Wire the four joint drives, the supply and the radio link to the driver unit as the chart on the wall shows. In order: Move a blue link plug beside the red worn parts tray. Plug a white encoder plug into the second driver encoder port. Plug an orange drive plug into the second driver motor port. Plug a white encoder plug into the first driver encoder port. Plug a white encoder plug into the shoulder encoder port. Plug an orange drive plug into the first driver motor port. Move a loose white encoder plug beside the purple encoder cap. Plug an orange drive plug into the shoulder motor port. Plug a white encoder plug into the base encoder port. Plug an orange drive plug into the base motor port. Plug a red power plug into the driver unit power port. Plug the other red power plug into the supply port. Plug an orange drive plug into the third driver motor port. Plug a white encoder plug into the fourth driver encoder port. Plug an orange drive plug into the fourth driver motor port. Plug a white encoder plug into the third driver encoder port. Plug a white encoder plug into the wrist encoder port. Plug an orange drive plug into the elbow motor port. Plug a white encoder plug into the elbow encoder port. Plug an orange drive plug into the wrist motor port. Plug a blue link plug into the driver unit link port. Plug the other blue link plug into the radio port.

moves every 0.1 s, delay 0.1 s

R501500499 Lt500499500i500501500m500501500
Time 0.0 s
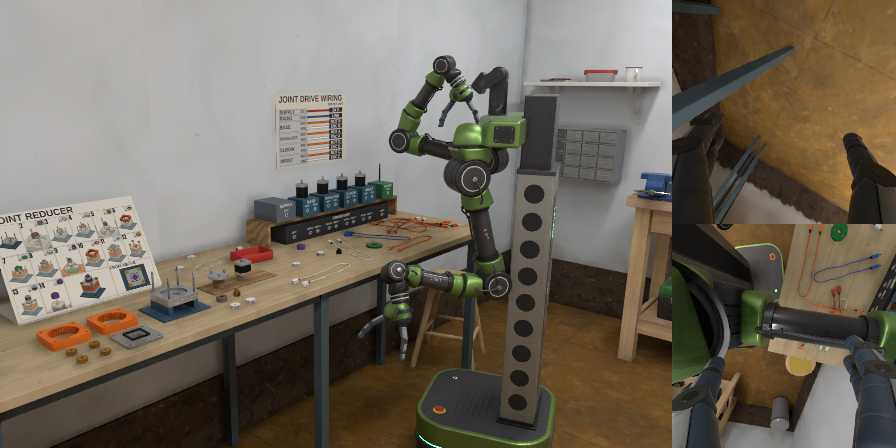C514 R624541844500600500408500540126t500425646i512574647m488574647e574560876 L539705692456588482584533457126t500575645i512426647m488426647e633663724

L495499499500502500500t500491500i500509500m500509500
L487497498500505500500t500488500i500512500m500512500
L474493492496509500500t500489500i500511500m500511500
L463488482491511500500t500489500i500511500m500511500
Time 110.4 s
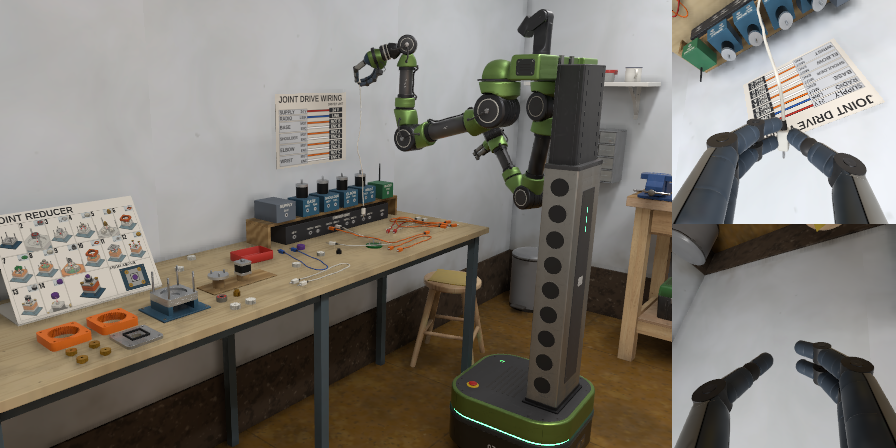C514 R677586968474559576415523453023t500480645i512520646m488520646e705617861 L526500858451569553413467463006t500512644i512489646m488488647e575553828

L517524524498501496500
L514536519496501495500
L511546512495500494500
L508553499495498495500
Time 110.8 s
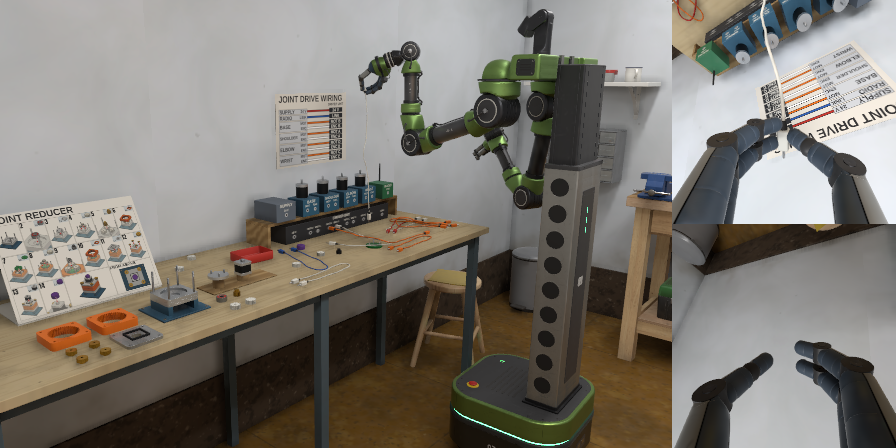C514 R677587968474559576415523453023t500480645i512520646m488520646e705617861 L533511867455573552411470465006t500512644i512489646m488488647e582558833

L506556487496496496500
L506555477497495496500
L507553472497495496500
L507552469497495496500
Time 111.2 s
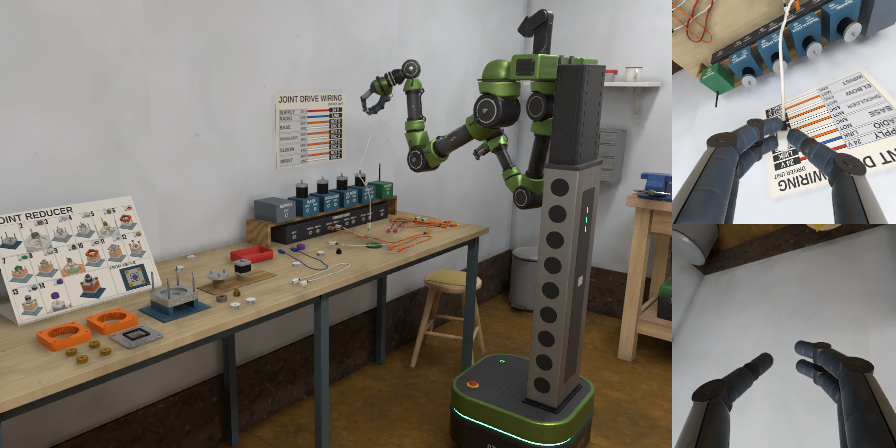C514 R677587968474559576415523453023t500480645i512520646m488520646e705617861 L535531863457578546411473462006t500512644i512489646m488488647e588573828

L507552468496495496500
L506551467496495496500
L505551466495495495500
L505550465495494495500
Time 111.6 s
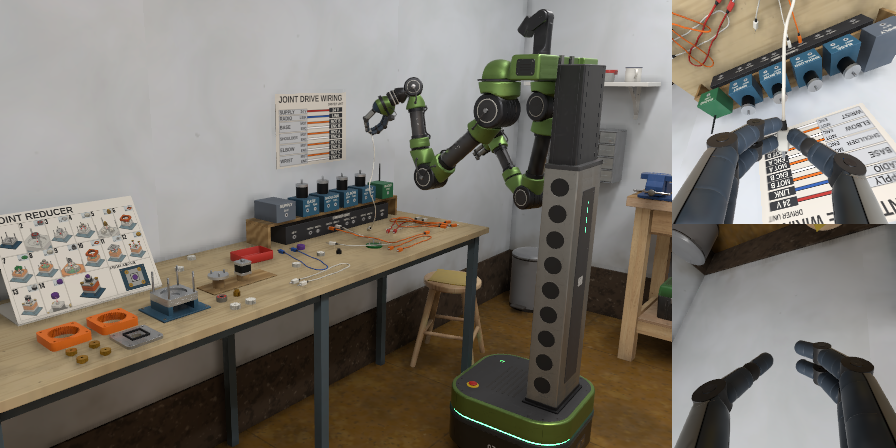C514 R677587968474559576415523453023t500480645i512520646m488520646e705617861 L537550851458581540413476458006t500512644i512489646m488488647e594589817

L503550464495494494500
L502550463494493493500
L500550462494493492500
L497550461494492492500
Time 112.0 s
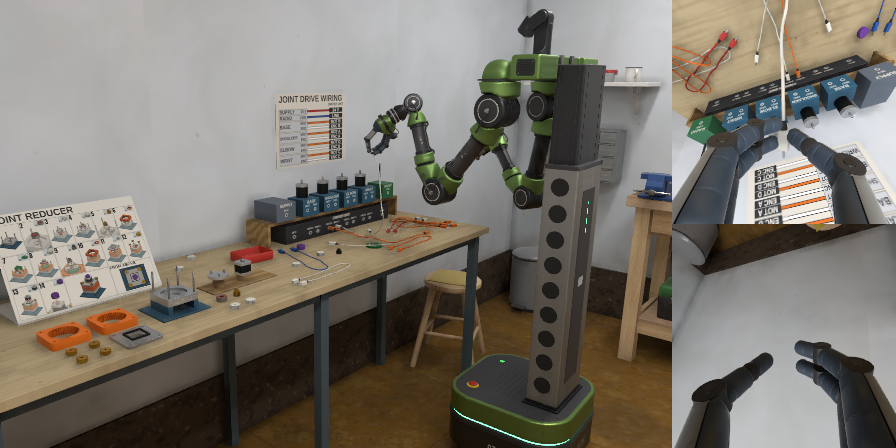C514 R677586968474559576415523453023t500480645i512520646m488520646e705617861 L538569838462587531414479452006t500512644i512489646m488488647e600601805

L493550461494491492500
L486549464493491491500
L480549469493491491500
L474549476494491490500
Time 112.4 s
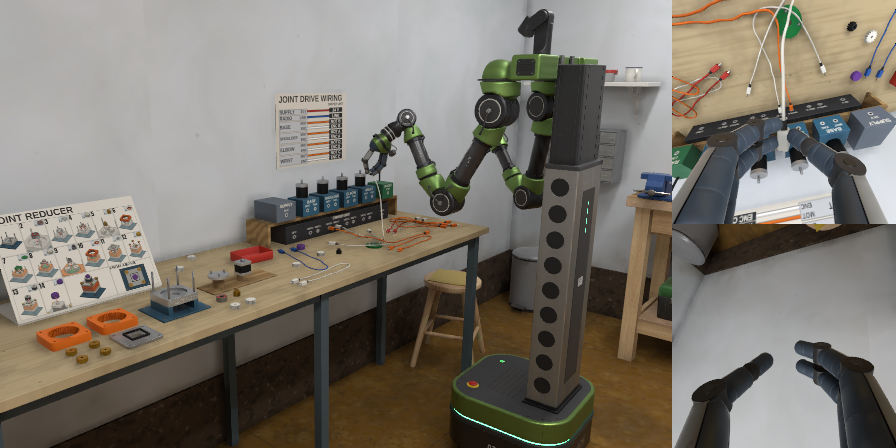C514 R677586968474559576415523453023t500480645i512520646m488520646e705617861 L535587825469593520418484445006t500512644i512489646m488488647e606608793

L470549484494492490500
L467548491494493491500
L466547497495494491500
L466546502496495492500
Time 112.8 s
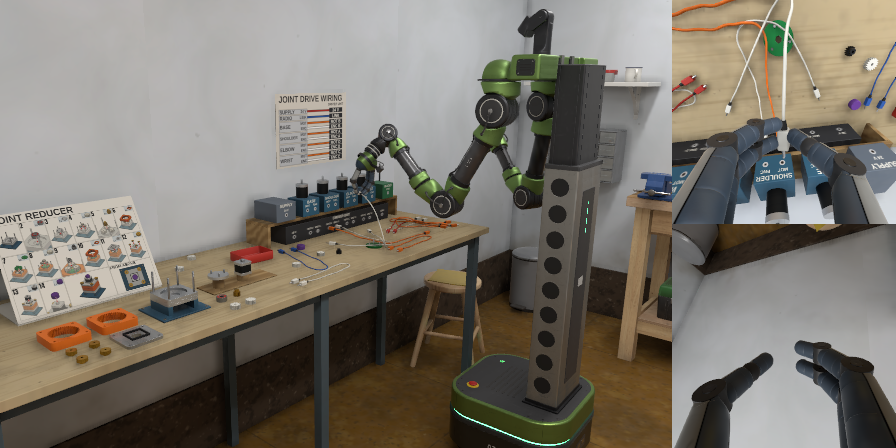C514 R677586968474559576415523453023t500480645i512520646m488520646e705617861 L524606819479597510422490438006t500512644i512489646m488488647e605609788

L465546507496495492500
L465545511496496492500
L464545513497496492500
L466545514497497492500
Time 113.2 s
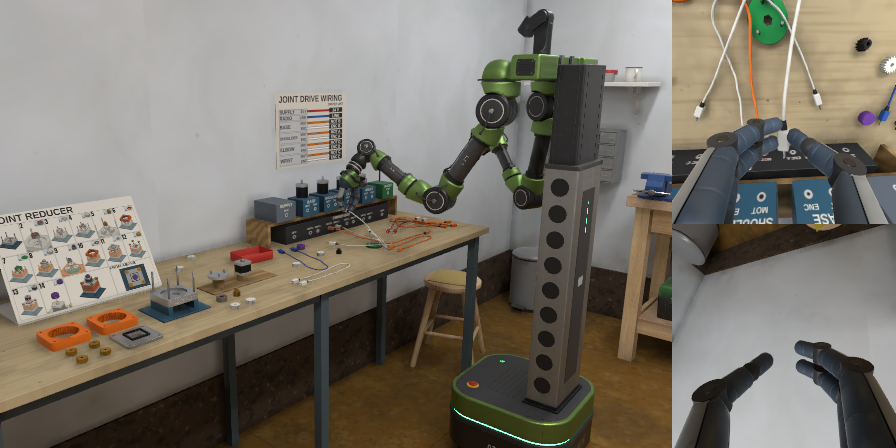C514 R677586968474559576415523453023t500480645i512520646m488520646e705617861 L511623822490599504425495434006t500512644i512489646m488488647e598605790

L469545514497497492500
L476541512498498495500
L482535510
L489526507500499500500
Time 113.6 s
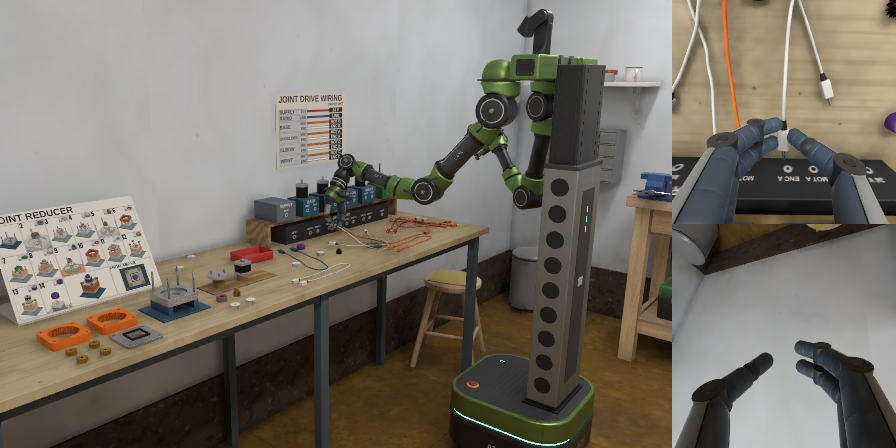C514 R677587968474559576415523453023t500480645i512520646m488520646e705617861 L501640827500600500427500431006t500512644i512489646m488488647e588598795

L493516504
L497508502
hold
hold
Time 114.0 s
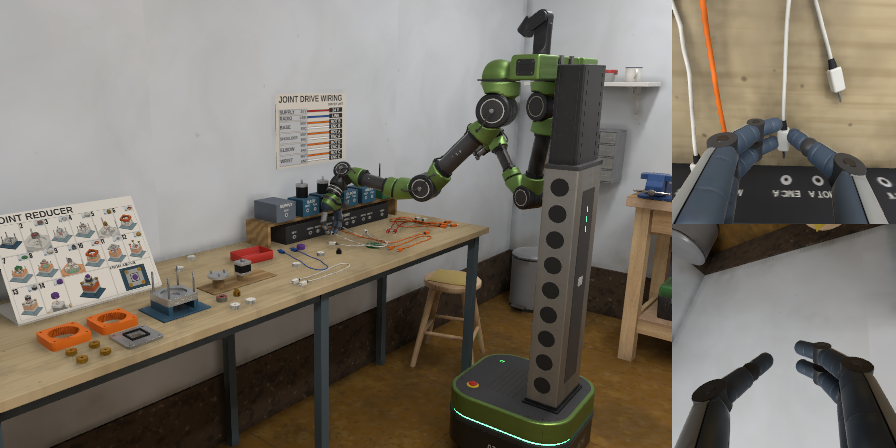C514 R677586968474559576415523453023t500480645i512520646m488520646e705617861 L498646828500600500428500431006t500512644i512489646m488488647e585595797

hold
L498499501501501501500
L493499503
L488499505501502501500
L486499507502503501500
